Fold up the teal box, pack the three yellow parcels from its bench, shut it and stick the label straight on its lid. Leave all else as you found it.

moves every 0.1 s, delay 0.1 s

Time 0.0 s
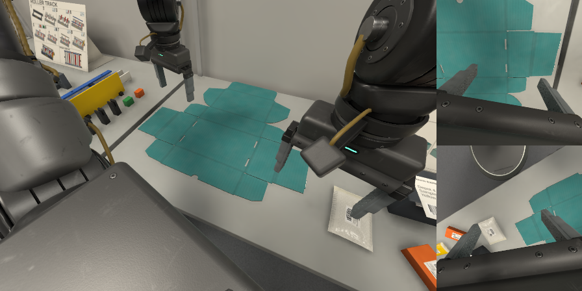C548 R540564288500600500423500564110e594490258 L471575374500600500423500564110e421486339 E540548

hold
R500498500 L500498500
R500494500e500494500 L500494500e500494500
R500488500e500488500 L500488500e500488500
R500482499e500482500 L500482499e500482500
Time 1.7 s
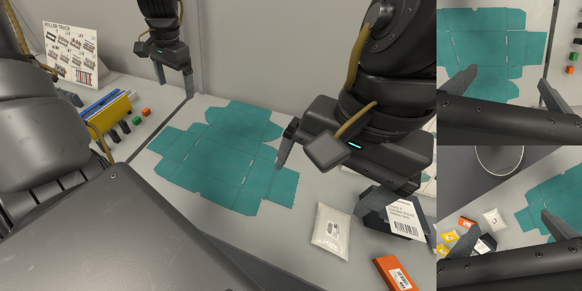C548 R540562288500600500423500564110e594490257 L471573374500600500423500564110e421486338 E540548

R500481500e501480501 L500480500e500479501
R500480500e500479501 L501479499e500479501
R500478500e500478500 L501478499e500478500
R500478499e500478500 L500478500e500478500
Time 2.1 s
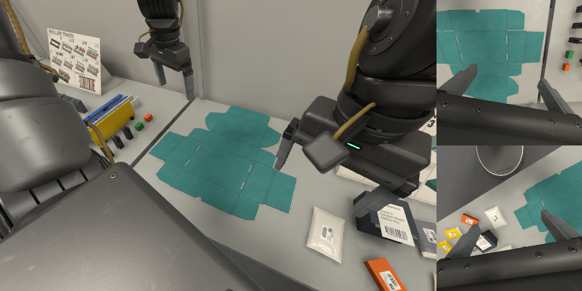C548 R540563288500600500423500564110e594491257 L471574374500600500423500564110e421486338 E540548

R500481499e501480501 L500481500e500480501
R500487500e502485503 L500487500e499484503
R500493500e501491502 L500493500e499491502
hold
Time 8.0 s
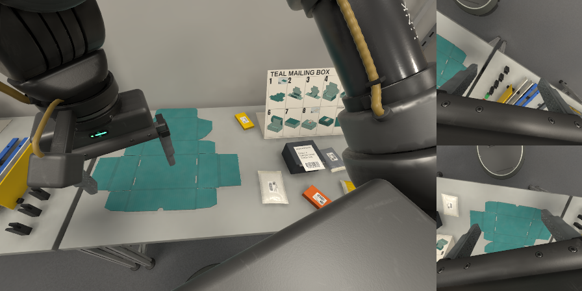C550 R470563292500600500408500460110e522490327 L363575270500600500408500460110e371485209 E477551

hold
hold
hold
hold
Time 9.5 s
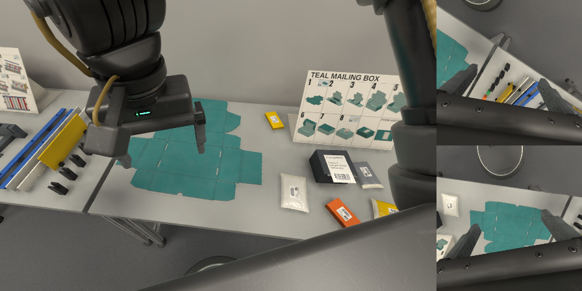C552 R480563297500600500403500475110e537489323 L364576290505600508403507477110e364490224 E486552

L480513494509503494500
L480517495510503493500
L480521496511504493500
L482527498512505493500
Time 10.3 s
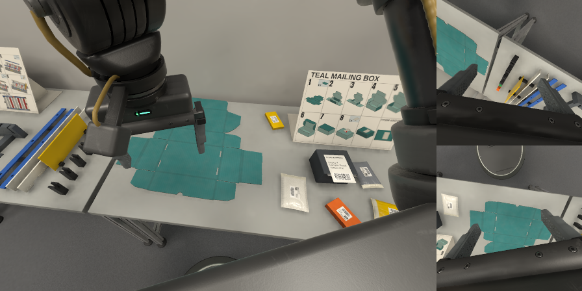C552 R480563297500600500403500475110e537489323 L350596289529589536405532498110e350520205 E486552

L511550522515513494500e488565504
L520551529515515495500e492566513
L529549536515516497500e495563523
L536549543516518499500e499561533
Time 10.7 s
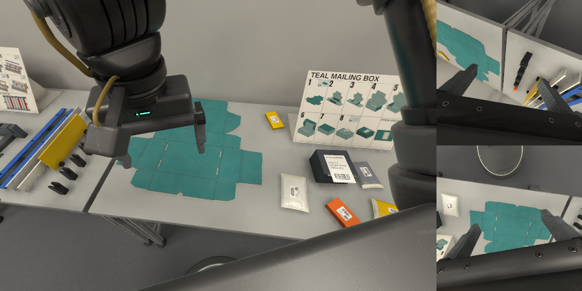C552 R480563297500600500403500475110e537489323 L356617299545577546410537525110e345547206 E486552

L543543552518521502500e503556544
L547542556519522505500e508551549
L549536561520524509500e512542558
L549530564521526513500e516532565
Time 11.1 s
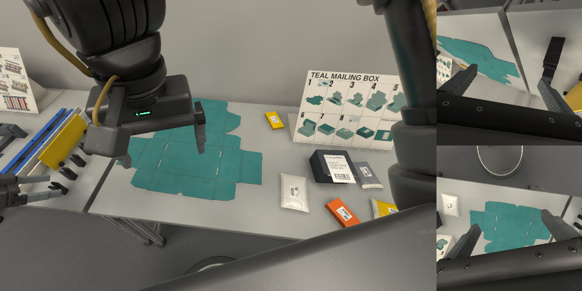C552 R480563297500600500403500475110e537489323 L374636321557566549423523559110e346572224 E486552

L549524567522528518500e520521571
L546517567523529522500e524510572
L543509566523530525500e527499572
L540504563522530527500e530489570
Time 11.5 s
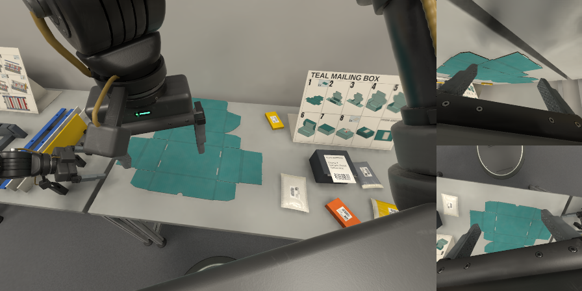C552 R480563297500600500403500475110e537489323 L394645349560566545455482587110e354582253 E486552

L538499558522531529500
L537496552521532530500
L536495545519533531500
L534496537517533531500
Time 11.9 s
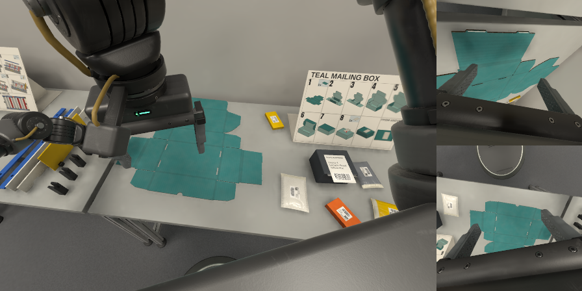C552 R480563297500600500403500475110e537489323 L411644373550576541513447584110e368576281 E486552

L534496530516534530500
L532497524514533529500e538475535
L529498519512532527500e537476529
L526498516510531526500
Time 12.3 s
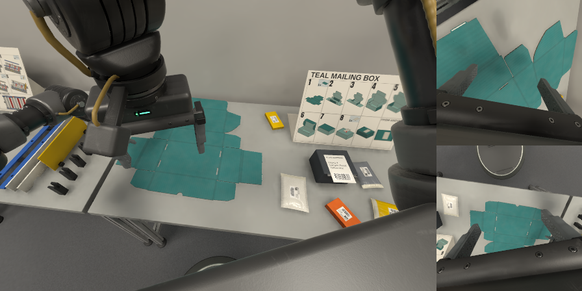C552 R480563297500600500403500475110e536489323 L424643385534586537571450550110e385566300 E486552

L523498513509528523500
L519496511508525521500
L515496510507522519500
L512495509505519517500
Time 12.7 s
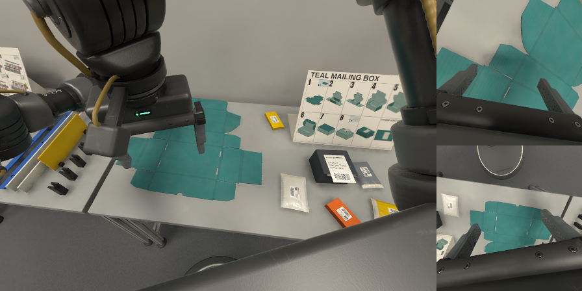C552 R480563297500600500403500475110e536489323 L433642391520591537596474511110e399558309 E486552

L510495507504516514500
L508495506503512511500
L505497504502508508500
L503498503502505505500
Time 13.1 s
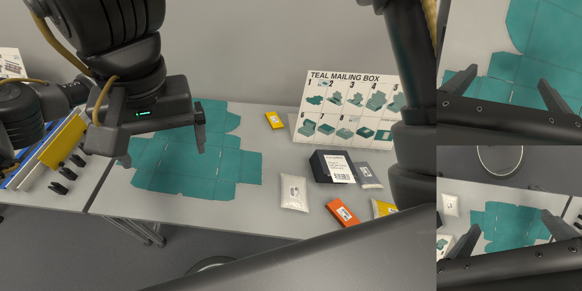C552 R480563297500600500403500475110e536489323 L437640394511591539599493488110e408554313 E486552

hold
hold
R505512512500515500500e510499503
R511524526499531500500e520498505
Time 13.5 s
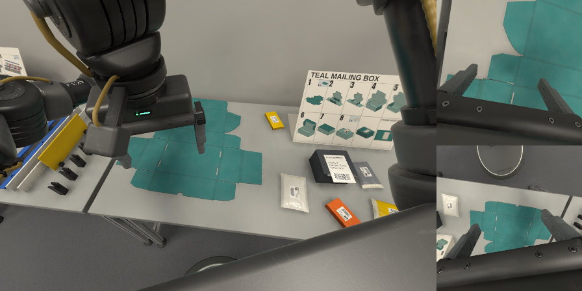C552 R480563297500600500403500477110e537489323 L438640395509591540599496486110e410553313 E486552

R517532537499543500500e524502510
R519536542499548500500e522515519
R519539543499551500500
R518539543499552500500e520531526
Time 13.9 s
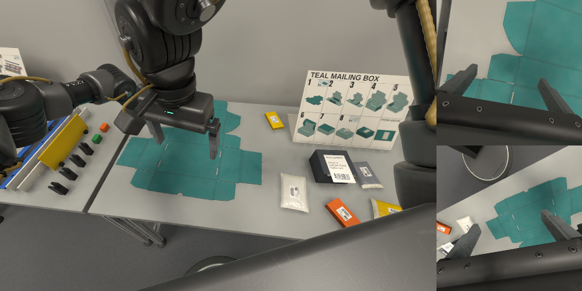C552 R487577313500600498408501540110e545491328 L438640395509591540599496486110e409553313 E486552

R518539544500552500500e520524520
R518538543500551500500e520524518
R518538543500551500500e520530519
R519539543500551500500e520534519
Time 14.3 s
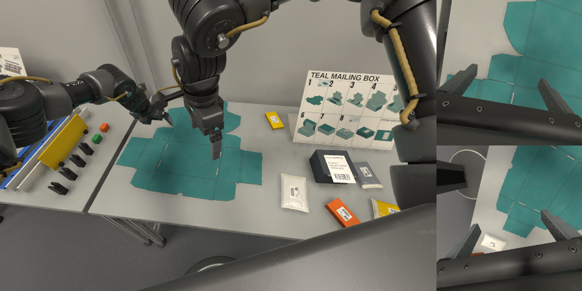C552 R494594331499600497461502592110e553503337 L438640395509591540599496486110e410553313 E486552

R519540544500552500500
R517539544500551500500
R517539544500552500500
R518539544500552500500
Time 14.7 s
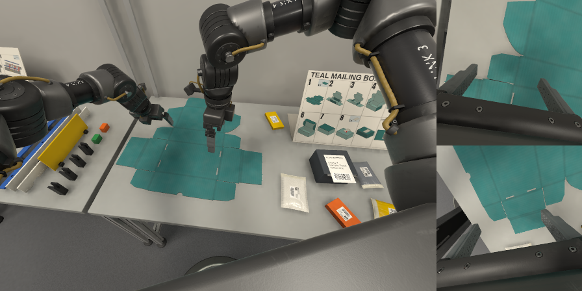C552 R502611350498600498534503594110e560518344 L438640394509591540599496486110e410553313 E486552

R518538544500551501500
R519539544500552500500
R518539544500552500500
R517538543500550500500e501532504
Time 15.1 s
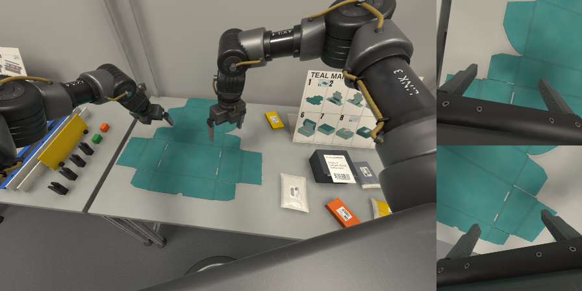C552 R510627368497600499589504544110e565534349 L438640394509591540599496486110e409553313 E486552

R515533538500544500500
R511525530500535500500
R506514517501520500500
hold
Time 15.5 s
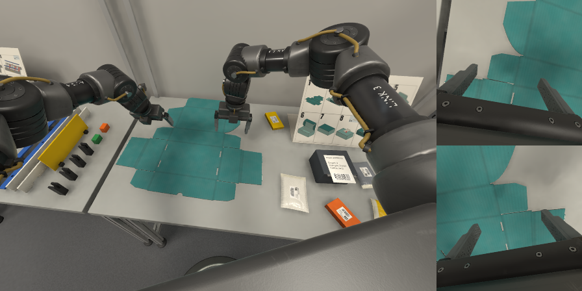C552 R516641382497600500599503487110e564547350 L438640394509591540599496486110e410553313 E486552

hold
hold
hold
hold
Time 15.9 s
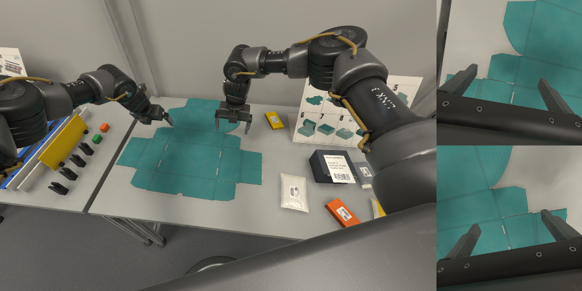C552 R516641383497600501599504485110e564548350 L438640395509591540599496486110e410553314 E486552

R499518500 L502518500
R498535499500501500500 L504535500500501500500
R498543499 L504543499
R498537501 L502536501
